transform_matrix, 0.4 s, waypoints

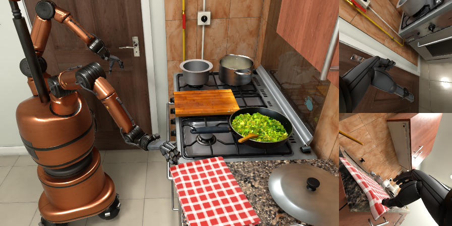R 114 -851 966, 7 -82 -57, 4 -57 82, 54, tips 13 6 105, 18 72 105, 3 73 105, -10 71 102. L 426 -53 995, 0 0 -100, -100 0 0, 81, tips 13 10 103, 18 -89 104, 3 -89 105, -11 -90 102. Camera -449 -1411 1707, 58 60 -55, 70 -71 -3
right matrix: 0.997 0.037 0.067 0.114 0.076 -0.574 -0.816 -0.851 0.008 0.818 -0.575 0.966; gripper: 0.054; thumb: 0.013 0.006 0.105; index: 0.018 0.072 0.105; middle: 0.003 0.073 0.105; ring: -0.010 0.071 0.102
left matrix: 0.001 -1.000 0.000 0.426 -1.000 -0.001 0.000 -0.053 0.000 0.000 -1.000 0.995; gripper: 0.081; thumb: 0.013 0.010 0.103; index: 0.018 -0.089 0.104; middle: 0.003 -0.089 0.105; ring: -0.011 -0.090 0.102

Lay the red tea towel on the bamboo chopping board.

right matrix: 1.000 0.002 0.021 0.107 0.020 -0.477 -0.879 -0.801 0.008 0.879 -0.477 0.946; gripper: 0.050; thumb: 0.013 0.008 0.105; index: 0.018 0.071 0.105; middle: 0.003 0.070 0.105
left matrix: 0.001 -1.000 0.000 0.426 -1.000 -0.001 0.000 -0.054 0.000 0.000 -1.000 0.994
